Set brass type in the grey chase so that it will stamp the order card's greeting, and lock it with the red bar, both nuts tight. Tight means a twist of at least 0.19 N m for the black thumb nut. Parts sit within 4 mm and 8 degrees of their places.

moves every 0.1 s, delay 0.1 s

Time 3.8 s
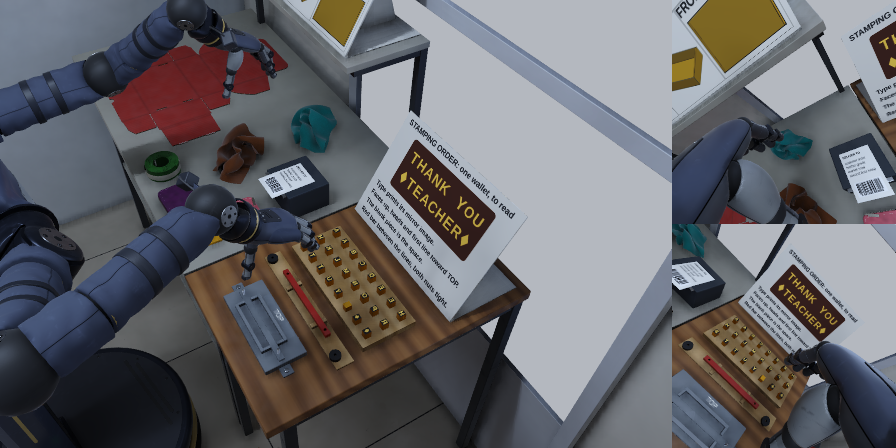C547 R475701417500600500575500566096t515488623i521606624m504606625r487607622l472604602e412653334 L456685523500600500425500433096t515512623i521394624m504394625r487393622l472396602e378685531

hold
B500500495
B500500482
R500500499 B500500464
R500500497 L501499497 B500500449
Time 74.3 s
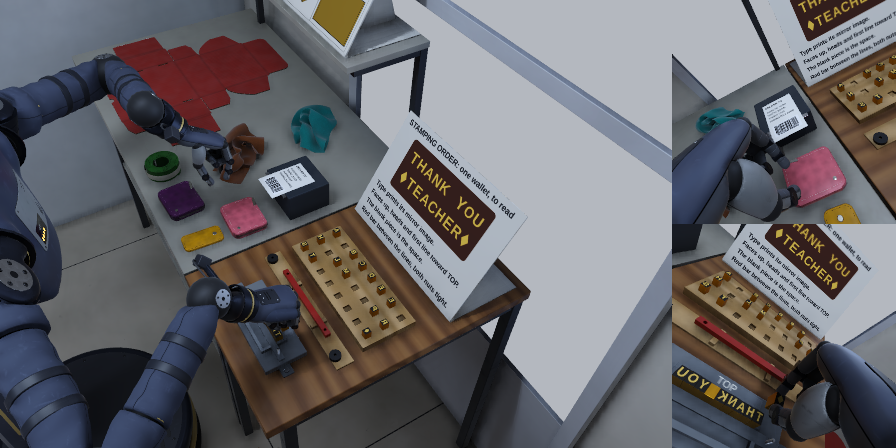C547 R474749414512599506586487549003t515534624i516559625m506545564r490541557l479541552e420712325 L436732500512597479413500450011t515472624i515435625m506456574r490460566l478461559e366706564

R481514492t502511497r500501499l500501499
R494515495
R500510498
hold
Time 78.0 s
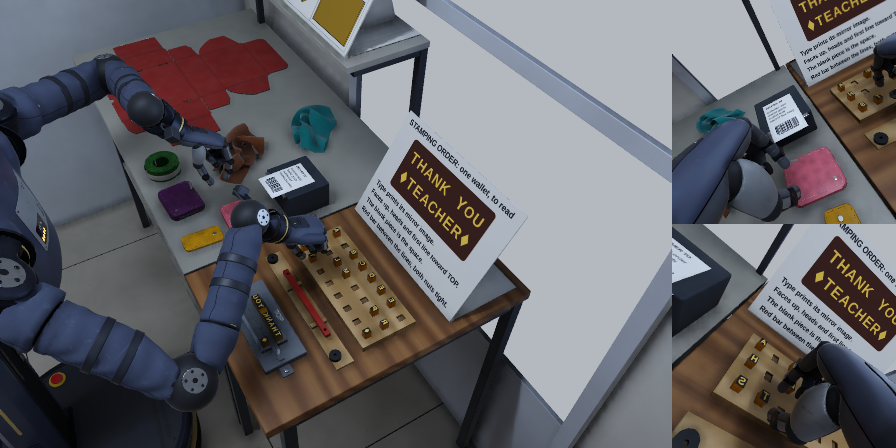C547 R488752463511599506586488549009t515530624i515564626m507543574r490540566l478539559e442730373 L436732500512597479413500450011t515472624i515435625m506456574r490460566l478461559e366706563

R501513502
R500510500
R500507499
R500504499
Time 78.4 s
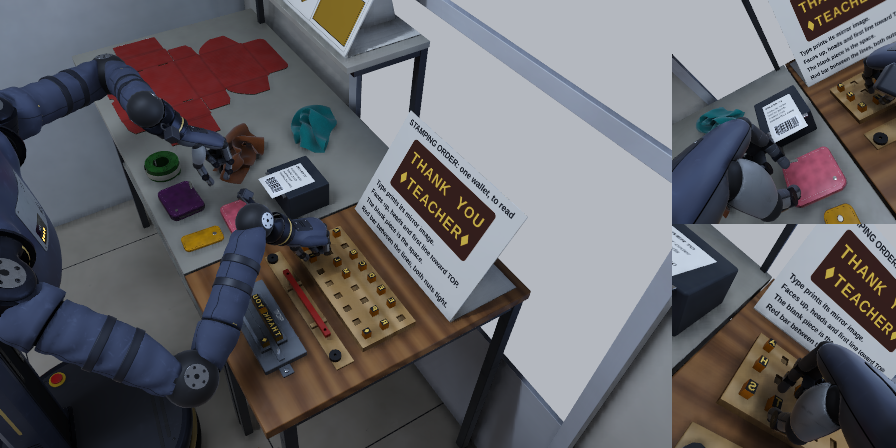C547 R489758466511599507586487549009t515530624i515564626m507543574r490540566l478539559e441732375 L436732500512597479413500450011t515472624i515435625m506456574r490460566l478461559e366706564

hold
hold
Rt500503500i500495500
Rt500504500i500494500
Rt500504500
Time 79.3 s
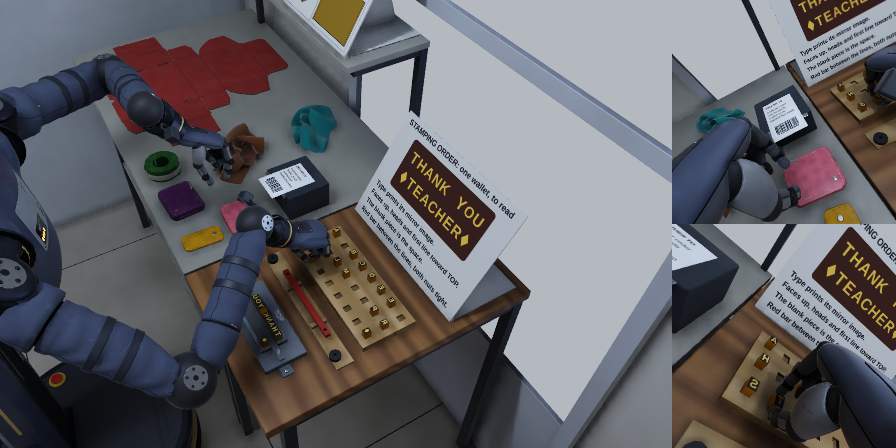C547 R489758466511599507586487549005t515531625i516558626m507543574r490540566l478539559e440733375 L436732500512597479413500450011t515472624i515435625m506456574r490460566l478461559e366706564

R495478490t501514496
R490477479i502489496m500500497r500500497
R485484467m500500497r500500497l501500498e497491469
R480494459m500500497l501501498
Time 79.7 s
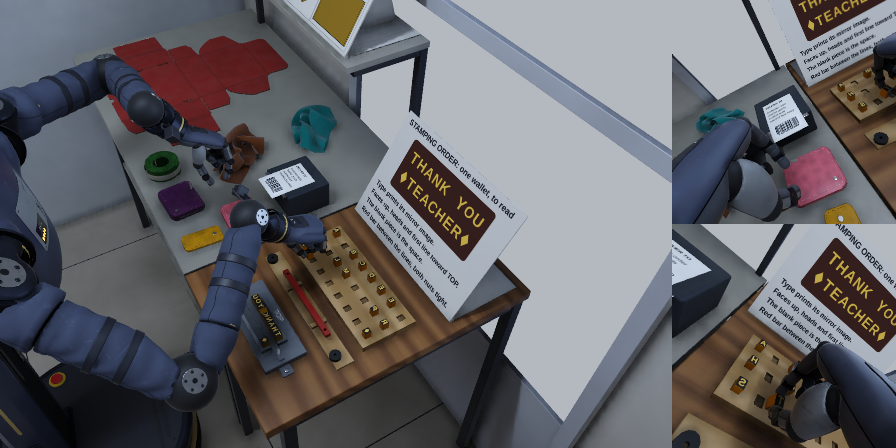C547 R487750461512599507586486549003t515533624i516558625m507543571r490540563l479539556e441730371 L436732500512597479413500450011t515472624i515435625m506456574r490460566l478461559e366706564

R479499456t502512496m500500497r500500497l500500498
R479500456m500500497r500500497l500500498
R479500456
R478500456m500500497r500501498l500501498
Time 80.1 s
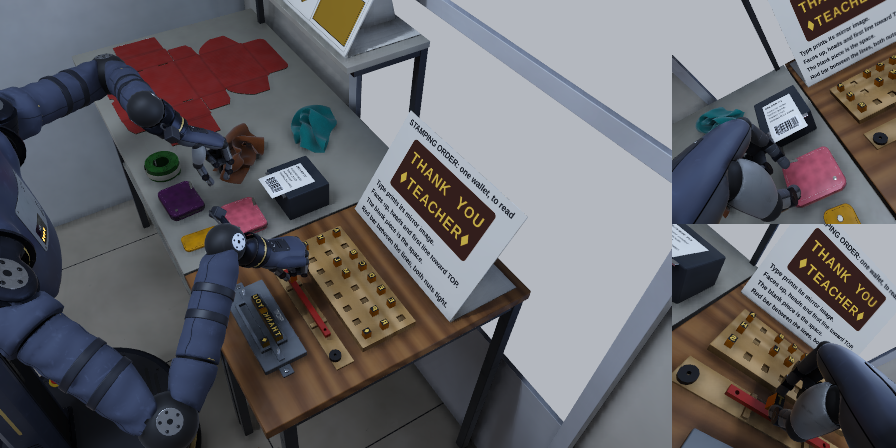C547 R479749445512599507586486549003t515533624i516558625m507544568r490540560l479540554e435728351 L436732500512597479413500450011t515472624i515435625m506456574r490460566l478461559e366706564

R478500456
R480501457
R483505462m500501498r499501499l500501499
R487510469
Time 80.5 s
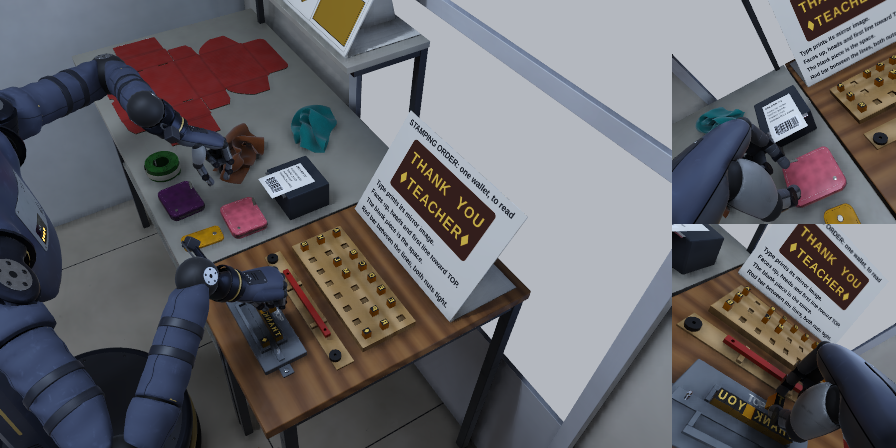C547 R469749423512599507586486549003t515533624i516558625m507544565r490541558l479540552e423719330 L436732500512597479413500450011t515472624i515435625m506456574r490460566l478461559e366706564

R493514481
R499514492m500501499r500501499l500501499
R501509497
hold
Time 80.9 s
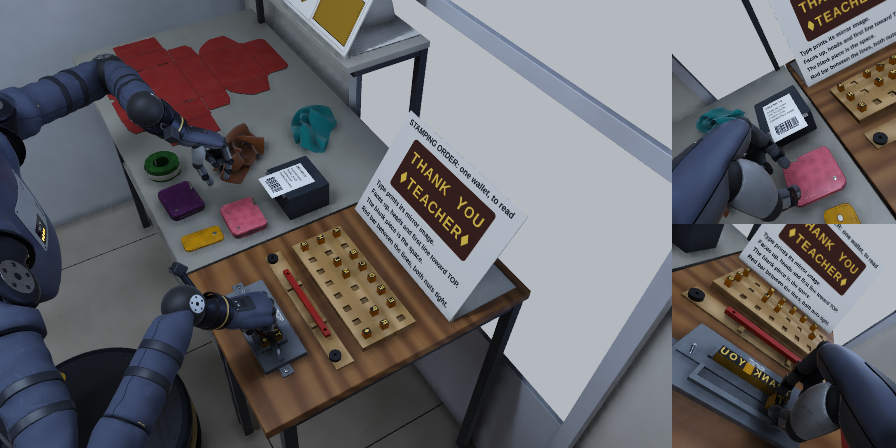C547 R465754414511599507586487549003t515533624i516558625m507545563r490541557l478541551e415711321 L436732500512597479413500450011t515472624i515435625m506456574r490460566l478461559e366706564

hold
hold
R500502500499501501500
R500504499498502502500
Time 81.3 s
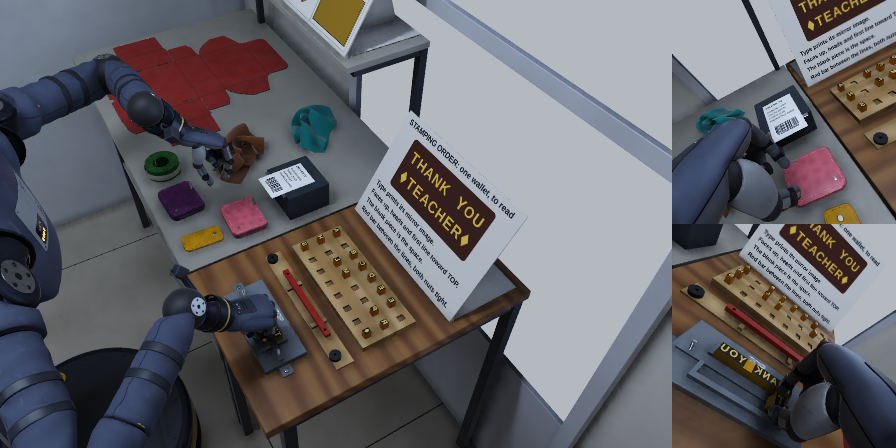C547 R465755414511599507586487549004t515533624i516558625m507546563r490542556l478542551e415711321 L436732500512597479413500450011t515472624i515435625m506456574r490460566l478461559e366706564

R500505498498502502500
R499504498
R499503499
R500503500
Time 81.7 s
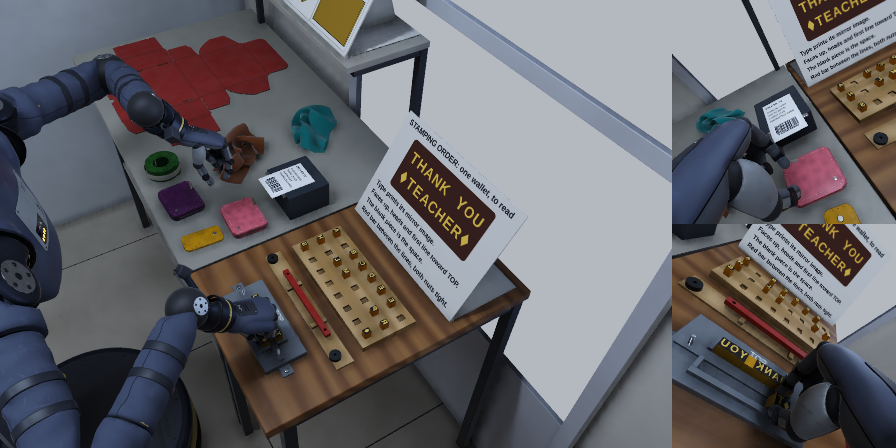C547 R465757413509599504587490547004t515533624i516558625m507546563r490542556l478542551e416712322 L436732500512597479413500450011t515472624i515435625m506456574r490460566l478461559e366706564

R500503500
hold
hold
hold
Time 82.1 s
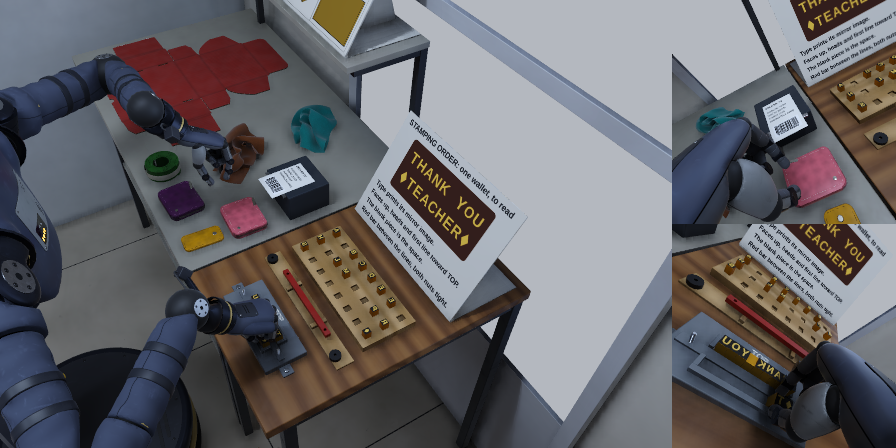C547 R465758413509599504587490548004t515533624i516558625m507546563r490542556l478542551e415713322 L436732500512597479413500450011t515472624i515435625m506456574r490460566l478461559e366706564

Rt501506498i501494498
R499500499t500499500i500499500
Rt500499500i500502500
R499499500t500497500i500503500
R499496500t500497500
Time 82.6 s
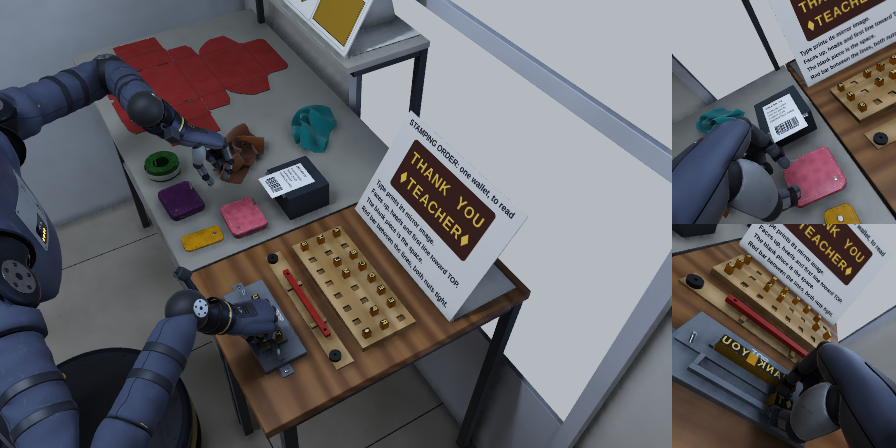C547 R465758413509599504587490548006t515532624i516559626m507546563r490542556l478542551e415712322 L436732500512597479413500450011t515472624i515435625m506456574r490460566l478461559e366706564

R501493500
R505487502t500499500
R511483506t500501500i499502500m500500502r500499502l500499501
R522487512t500501500m500501504r500497503e516509515
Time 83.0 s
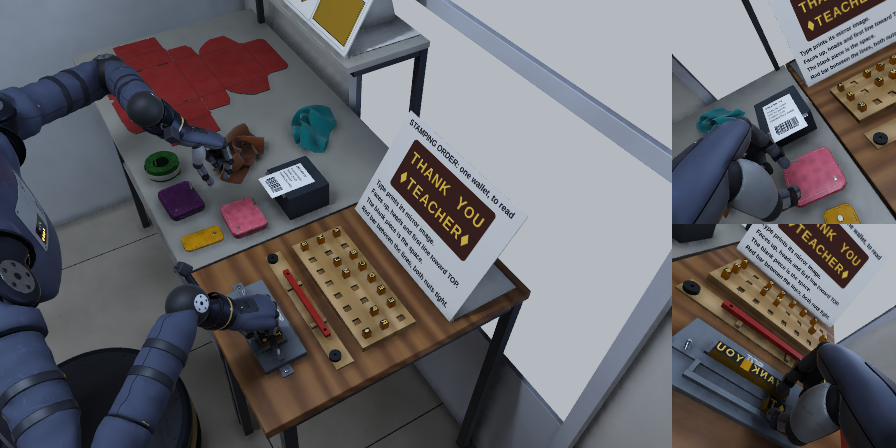C547 R466753414509599504587490548009t515529624i516561625m507546563r490542556l478542551e416712322 L436732500512597479413500450011t515472624i515435625m506456574r490460566l478461559e366706564

R534493517t500500501i499502500m500499505r500499506l501498505
R541497520501499499500t500499500m499498507l501499503
R543499522i500501500m499499504r500500504l501498506
R543500522m499501503r500500502
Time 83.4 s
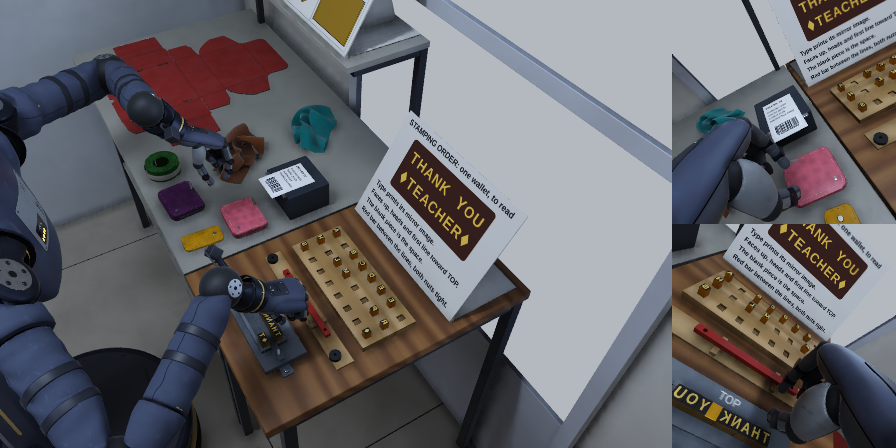C547 R482751421509599505587489548010t515529624i515564625m506544569r490540562l479540555e424718331 L436732500512597479413500450011t515472624i515435625m506456574r490460566l478461559e366706564

R543500522m500500502r500500502l500499504
R543500521501499499500m500500502r500500502
R544500521m500500502r500500502
R544501521m500500502r500500502
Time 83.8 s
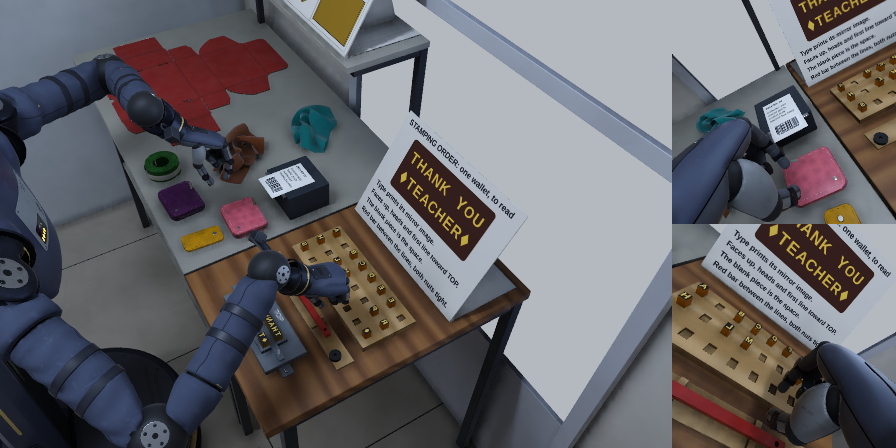C547 R501750431509599506586489549011t515529624i515565626m506544572r490540564l478539559e434724347 L436732500512597479413500450011t515472624i515435625m506456574r490460566l478461559e366706563

R543501522500500498500
R541501521
R537503518501500498500m500499501
R528508513e509496524
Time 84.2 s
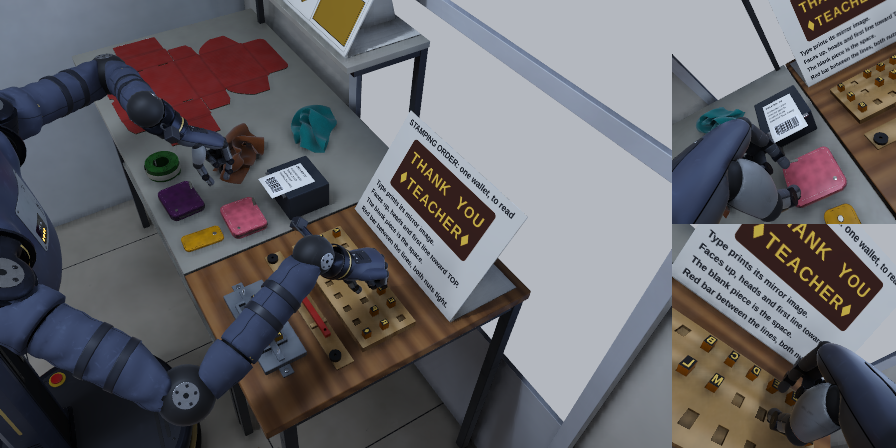C547 R520751440510599506586488550011t515529624i515565626m506544573r490540566l478539559e442724363 L436732500512597479413500450011t515472624i515435625m506456574r490460566l478461559e366706563

R518513508
R509513503
R502513501
R500510500
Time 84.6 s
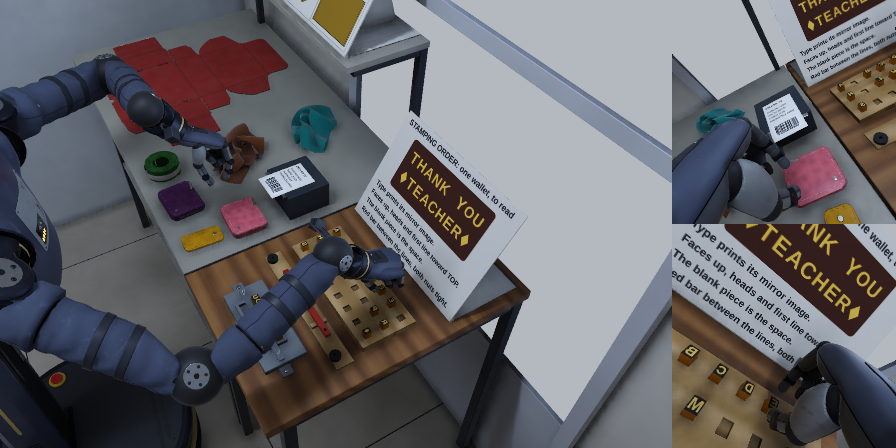C547 R527756443511599506586487549010t515529624i515565625m506543574r490540566l478539559e445723371 L436732500512597479413500450011t515472624i515435625m506456574r490460566l478461559e366706563

R500508500
hold
hold
hold
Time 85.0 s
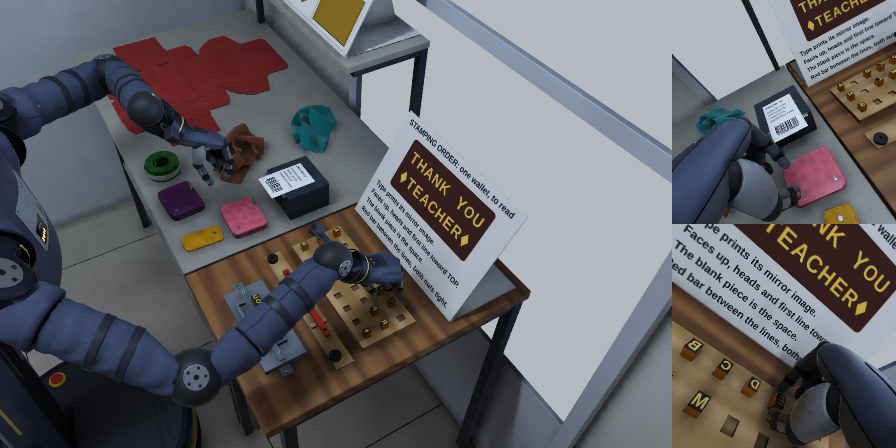C547 R527759444511599507586487549010t515529624i515565625m506543574r490540566l478539559e444724372 L436732500512597479413500450011t515472624i515435625m506456574r490460566l478461559e366706564

hold
hold
R500500499
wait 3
Rt500504500i500495500
hold
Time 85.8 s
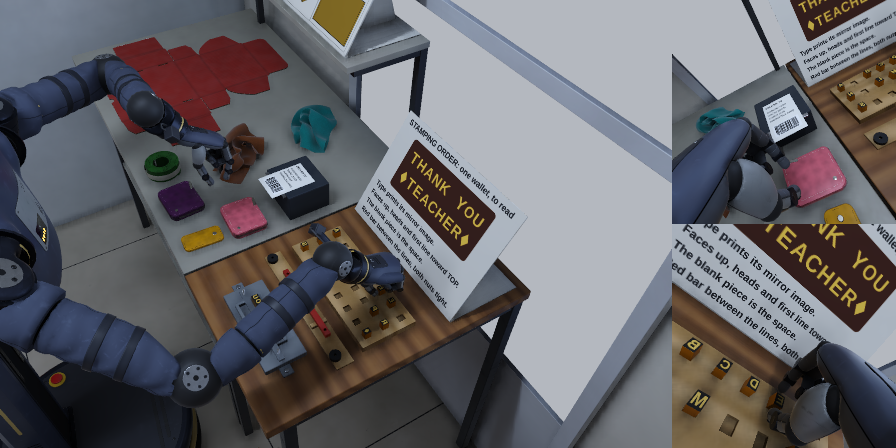C547 R527759443511599507586487549010t515529624i515565626m506543574r490540566l478539559e444724372 L436732500512597479413500450011t515472624i515435625m506456574r490460566l478461559e366706564

Ri500495500
Rt500503500i501494500
Rt500498500i501494500
Rt500502499i501496498
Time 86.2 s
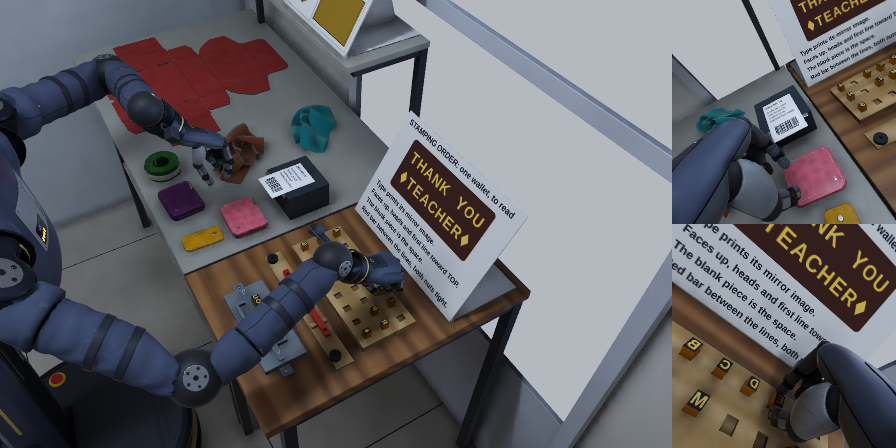C547 R527759443511599507586487549005t515532624i516560626m506543574r490540566l478539559e444724372 L436732500512597479413500450011t515472624i515435625m506456574r490460566l478461559e366706564

Rt500508498i501493497m500500498r500500498l501500498
Rt501514496i501490496m500500497r500500497
R499495500i501491497l501501497
R499487500i502490496m500500497r500500497
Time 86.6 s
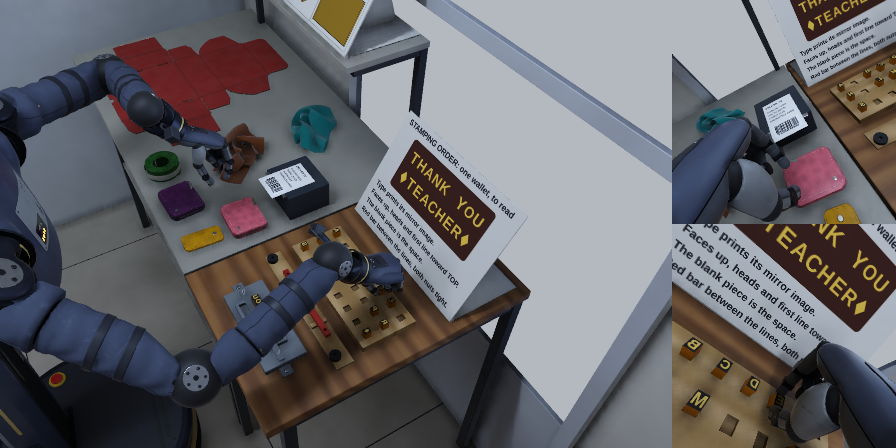C547 R526759443511599507586487549003t515532624i516558625m506543572r490540564l479539558e444724372 L436732500512597479413500450011t515472624i515435625m506456574r490460566l478461559e366706564

R494480497i502489496m500500497r500500497l501500497
R484477493m500500497l500500498
R473481488m500500497r500500497l500500498
R462489484m500500497l500500498
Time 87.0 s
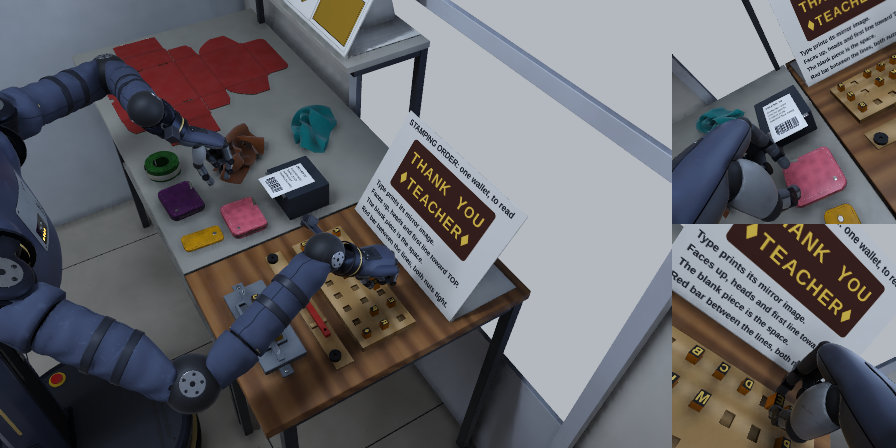C547 R522750441512599507586486549003t515533624i516558625m506543569r490540561l479540555e444723368 L436732500512597479413500450011t515472624i515435625m506456574r490460566l478461559e366706564

R456496482
R454500481m500500497r500501498l500501498e483500462
R454500481
R454500481
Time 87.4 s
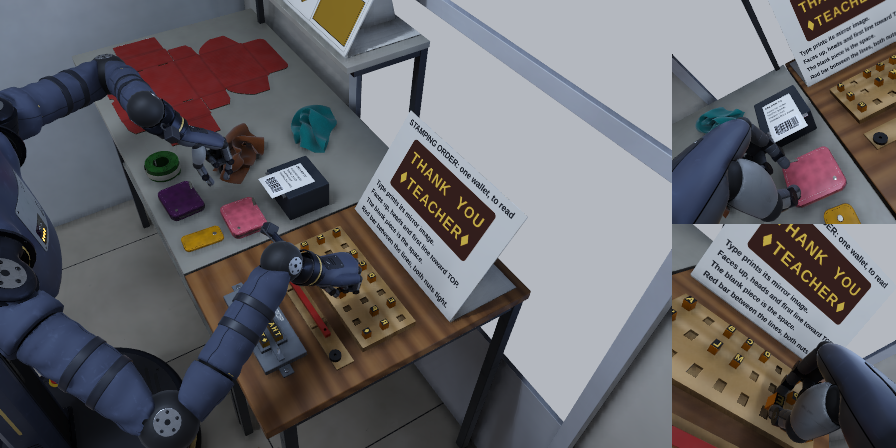C547 R503748433512599507586486549003t515533624i516558625m506544566r490540558l479540552e437724352 L436732500512597479413500450011t515472624i515435625m506456574r490460566l478461559e366706564

R454500482t502512497m500501498r500501498l500501499
R453501482
R454501481
R454500481r499501499
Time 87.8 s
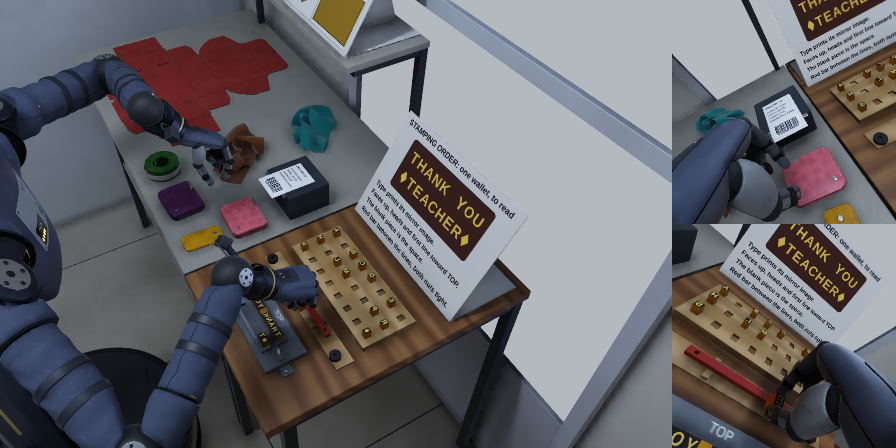C547 R482748425512599507586486549003t516533624i516558625m506545563r490541556l478541551e429722338 L436732500512597479413500450011t515472624i515435625m506456574r490460566l478461559e366706564

R458502482
R464507484
R475512488
R490515493
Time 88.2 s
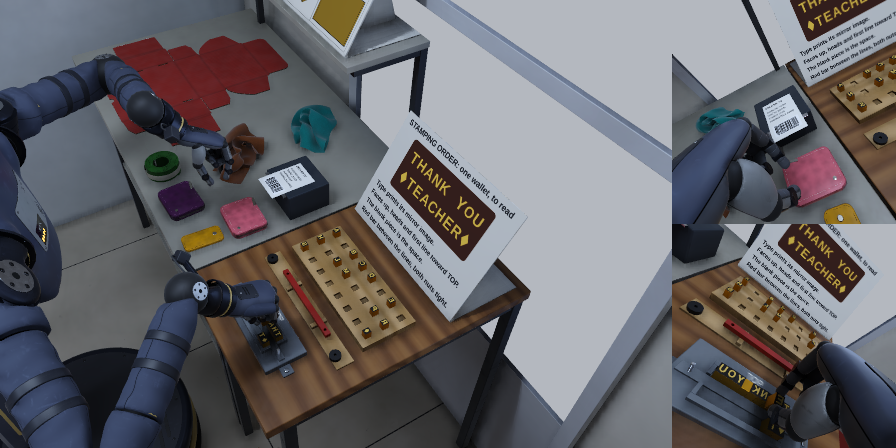C547 R466750419512599507586486549003t516533624i516558625m506545563r490542556l478541551e419715325 L436732500512597479413500450011t515472624i515435625m506456574r490460566l478461559e366706564

R498513496
hold
R500501500
hold
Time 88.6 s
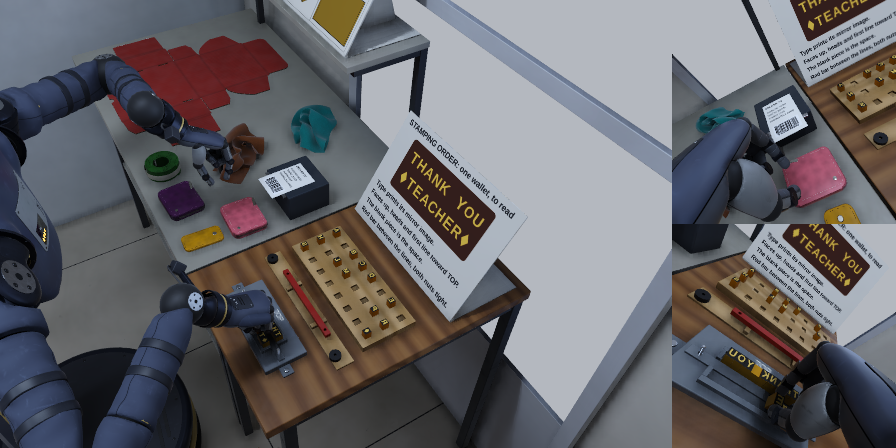C547 R464755417511599507586487549003t516533624i516558625m506545563r490542556l478541551e416714323 L436732500512597479413500450011t515472624i515435625m506456574r490460566l478461559e366706564

hold
hold
R501502499498501503500
R502504499496502505500
R501505499497501504500
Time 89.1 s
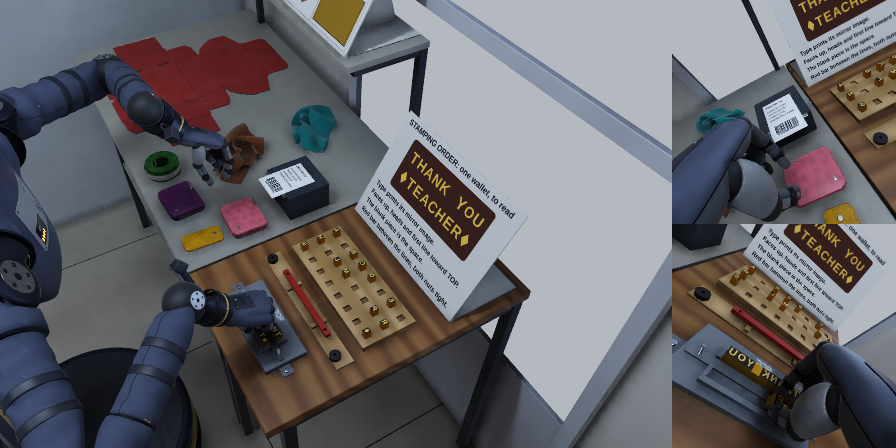C547 R464755416509600505587490549003t516533624i516558625m506545563r490542556l478541551e417714323 L436732500512597479413500450011t515472624i515435625m506456574r490460566l478461559e366706564

R499504499
R499503499
R500503499
R500502500
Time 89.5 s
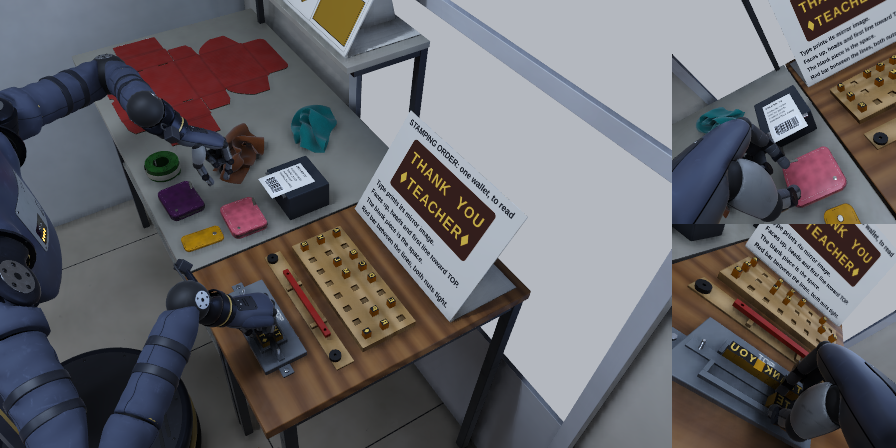C547 R464757416506600503587493549003t516533624i516558625m506545563r490542556l478541551e418716325 L436732500512597479413500450011t515472624i515435625m506456574r490460566l478461559e366706564

R500501500
hold
hold
R499500500t501509497i501492497r500501500
Rt500503499i500497499
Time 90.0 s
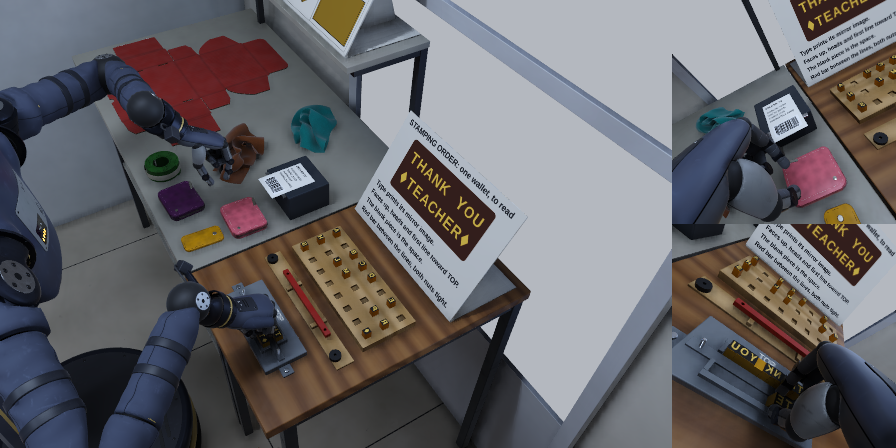C547 R464758416506600503587493549003t516533624i516558625m506545563r490542556l478541551e418716324 L436732500512597479413500450011t515472624i515435625m506456574r490460566l478461559e366706564

Rt500499500i500501500r500499500
R499499500t500498500i500502500r500499500e501495499
R500496500t500497500i500503500e501495498
R501492501t500497500
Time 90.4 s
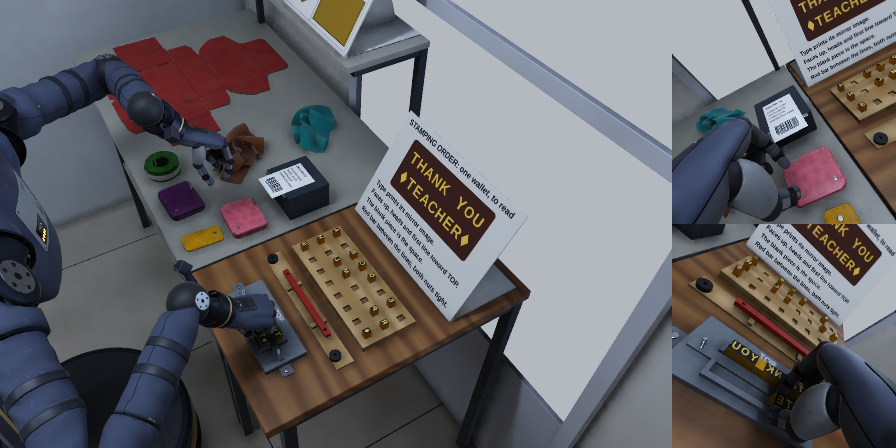C547 R464758416506600503587493549006t516532624i516560625m507545563r490542556l478541551e418715324 L436732500512597479413500450011t515472624i515435625m506456574r490460566l478461559e366706564

R503487506
R507483513t500499500i499502500m500500502r500499502l500499501
R516487526m500497504r500499504l500499503
R523493539501500499500i500502500m500499507l501497504
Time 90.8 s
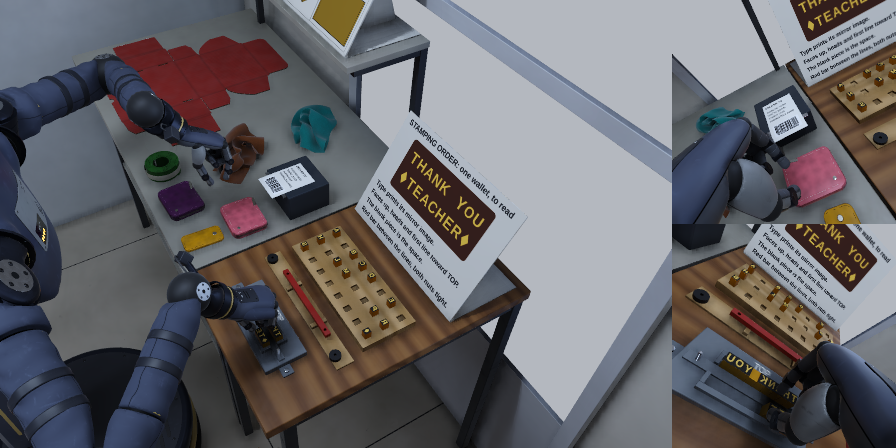C547 R465752419506600503587493549009t515529624i516562625m507545564r490541556l478541551e421716327 L436732500512597479413500450011t515472624i515435625m506456574r490460566l478461559e366706564

R526498546i500501500m500500504r500499506l501499505
R526500548i500501500m500500503
R526500548501500498500m500500502r500500504l500500503
R526499547r500500502
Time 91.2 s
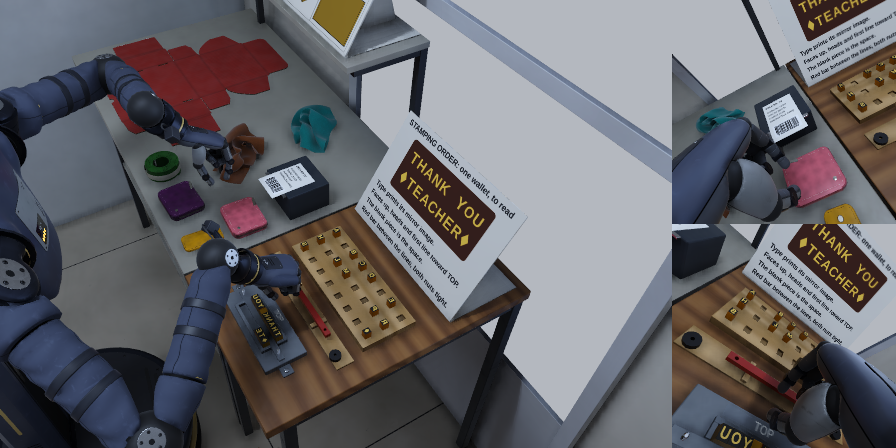C547 R476751438506600504587493549010t515529624i515564625m507543569r490540563l479539557e433727348 L436732500512597479413500450011t515472624i515435625m506456574r490460566l478461559e366706564

R526500547501500498500m500500502r500500502l500500502
R526500547501499498500m500500502e515499546
R527500547501499498500m500500502e513496545
R527500547502500498500m500500502e510495546
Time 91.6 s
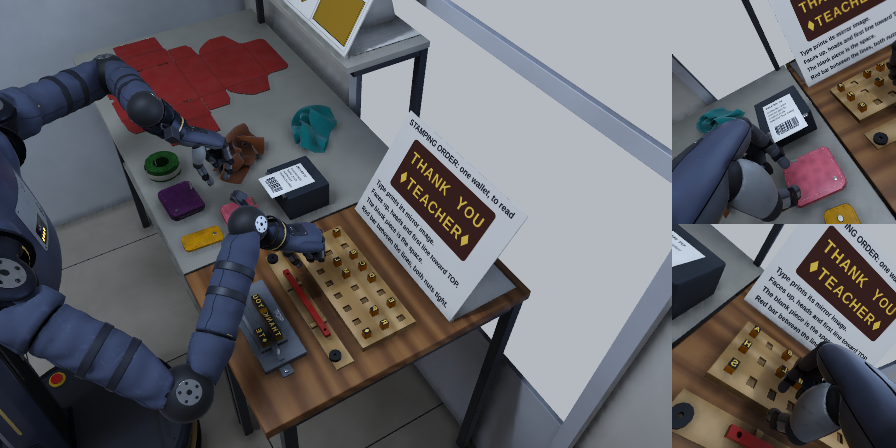C547 R488750459508600505586490549010t515529624i515565625m507543572r490540565l478539559e441729370 L436732500512597479413500450011t515472624i515435625m506456574r490460566l478461559e366706563

R525501546502500498500
R524503542501500498500m499501502
R519508532
R513513521
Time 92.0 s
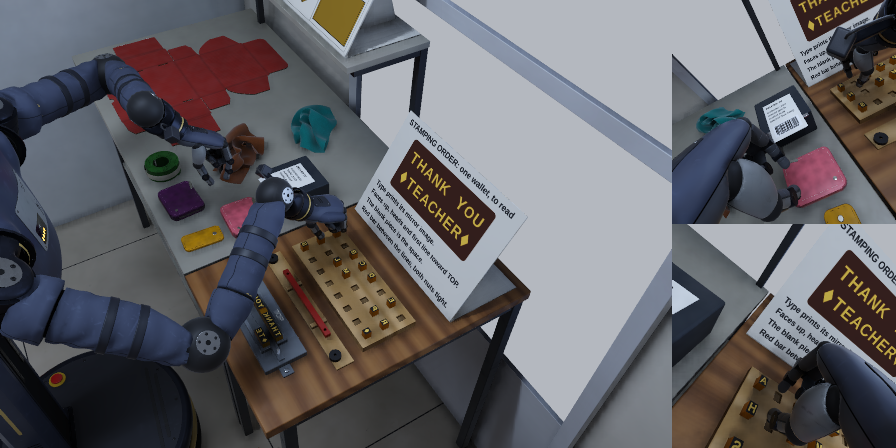C547 R499751479510599506586488550010t515529624i515565625m507543573r490540566l478539559e445726391 L436732500512597479413500450011t515472624i515435625m506456574r490460566l478461559e366706563

R507514509
R502513501
R500511499
R500508499
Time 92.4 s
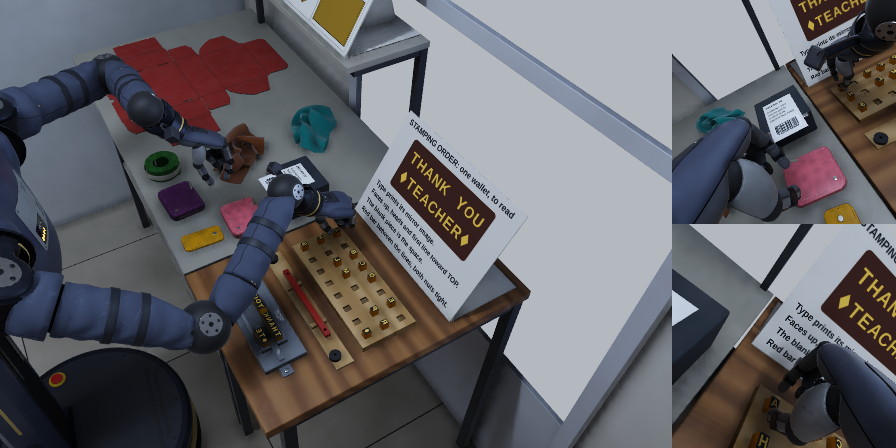C547 R503756485511599506586488550010t515529624i515565625m506544574r490540566l478539559e444727397 L436732500512597479413500450011t515472624i515435625m506456574r490460566l478461559e366706563

hold
hold
hold
Rt499504500i500495500
hold
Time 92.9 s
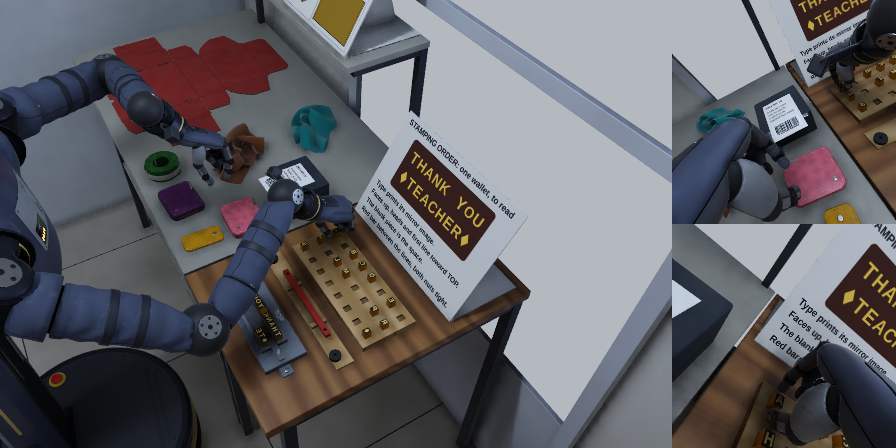C547 R503758484511599506586487549010t515529624i515565625m506544574r490540566l478539559e444728397 L436732500512597479413500450011t515472624i515435625m506456574r490460566l478461559e366706564

R500501500i500495500
Rt500504500i500495500
R500500500t500499500
Rt501503499i501495498m500500499
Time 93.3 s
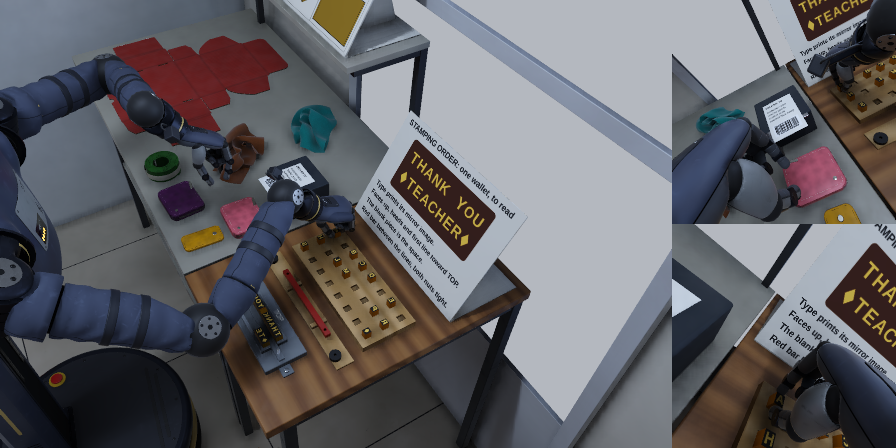C547 R503759484511599506586487549005t515532624i515560626m506544575r490540566l478539559e443728397 L436732500512597479413500450011t515472624i515435625m506456574r490460566l478461559e366706564

Rt501508497i501491496m500500497r500501498l501500498
Rt502513496i502490496r500500497
R500495500m500500497l501501497
R499486499m500500497r500500497
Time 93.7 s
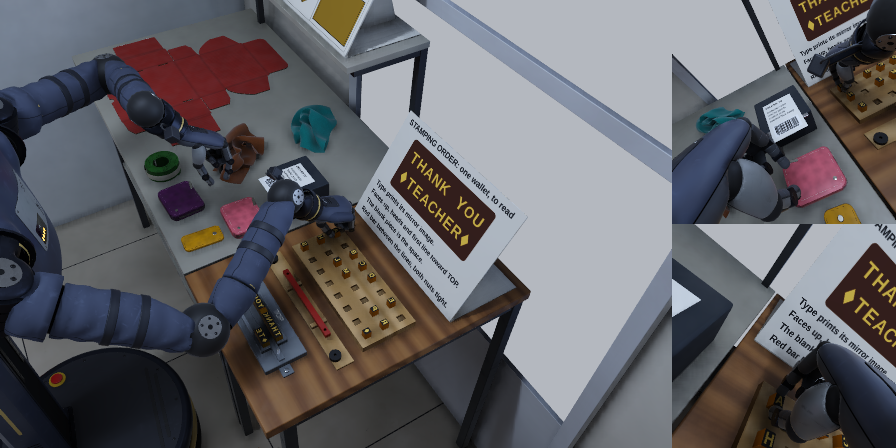C547 R503759484511599506586487549004t515532624i516558625m506544572r490540564l479539558e443728397 L436732500512597479413500450011t515472624i515435625m506456574r490460566l478461559e366706564

R495478493t501512497m500500497r500500497l500500498
R488476481m500500497l500500498
R481481469m500500497r500500497l500500498
R475491460e498504457
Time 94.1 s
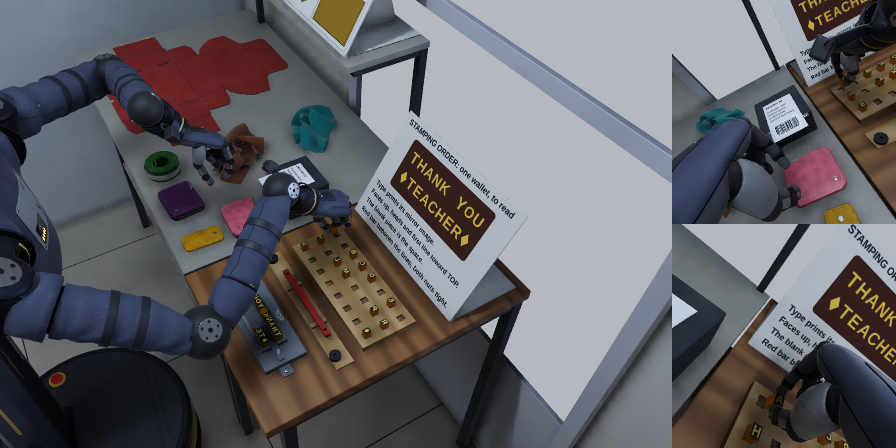C547 R500751481511599506586487549003t515533624i516558625m506544569r490540561l479540555e445727392 L436732500512597479413500450011t515472624i515435625m506456574r490460566l478461559e366706564

R473498456m500500497r500501497l500501498
R472500455
R471500455m500500497l500501498
R470501454m500500497r500501498l500501498
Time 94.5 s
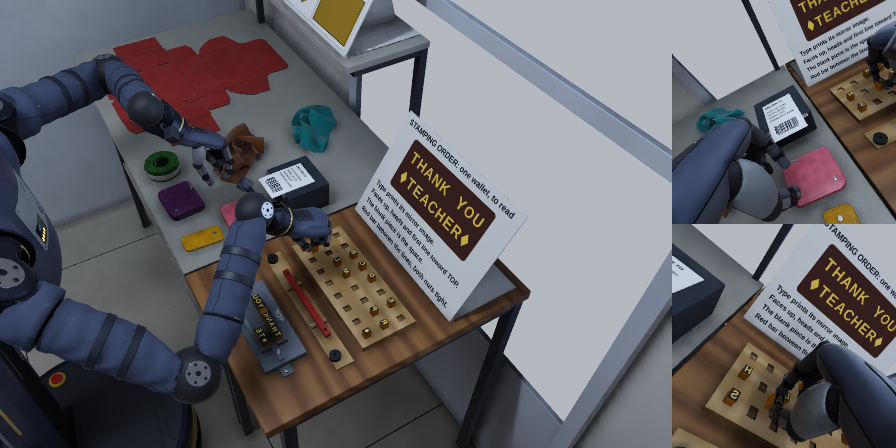C547 R489748462512599507586487549003t515533624i516558625m506544566r490541558l478541553e442729373 L436732500512597479413500450011t515472624i515435625m506456574r490460566l478461559e366706564

R471501454
R471501454e481491450
R471500454m500501499r499502499
R471500454
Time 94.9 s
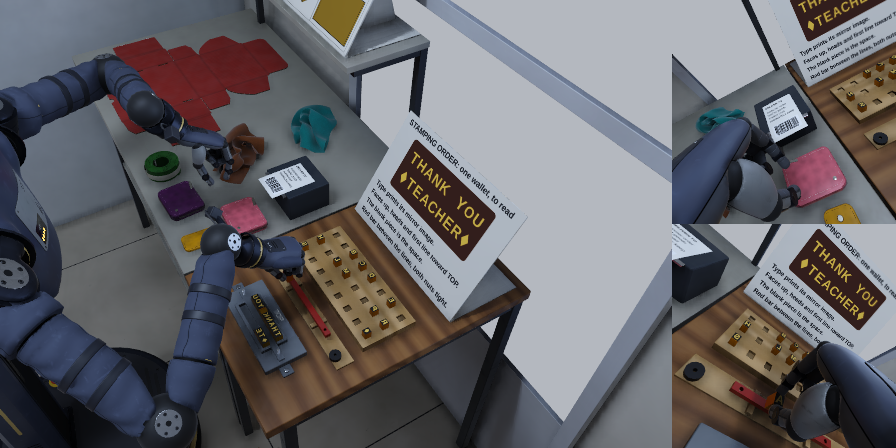C547 R477748445512599507586487549003t515533624i516558625m506544563r490541556l478542551e434728351 L436732500512597479413500450011t515472624i515435625m506456574r490460566l478461559e366706564

R473503457
R476507461
R484511471
R493515485
